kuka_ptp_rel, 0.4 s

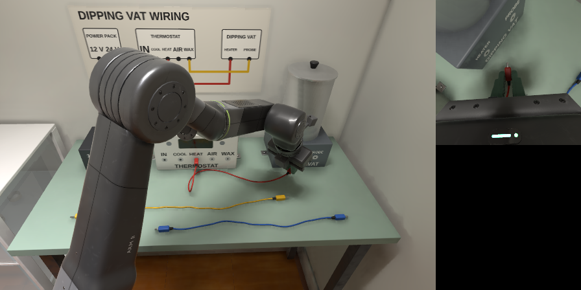R joints 13 37 73 -1 45 6, 665 -210 64, 41 -11 -90, -31 -95 -3, 12. Torso joints 283. Camera 43 -270 593, 71 35 -61, 45 -89 2

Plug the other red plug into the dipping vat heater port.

PTP_REL {A1 2.42, A2 0.91, A3 -2.90, A4 8.85, A5 3.27, A6 -21.14}
GRIP(0.0)
